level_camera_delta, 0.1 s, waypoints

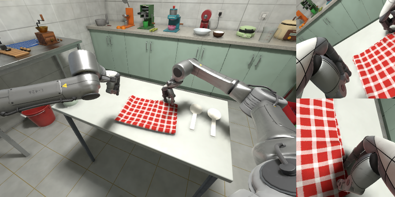R 129 508 584, 17 95 -27, -52 32 79, 20, tips 15 27 134, 16 78 136, 7 47 80, -11 43 71. L -149 361 482, 2 100 9, -24 9 -97, 0, tips 22 -48 87, 19 -52 135, 7 -47 80, -10 -43 71. Head -21 39. Camera 533, 0 63 77, 100 0 0

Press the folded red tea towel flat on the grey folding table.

R500494500501500500501t500499500i499504500m500500500r500500499 L500500500t500500500i500500500m500500501r500500500
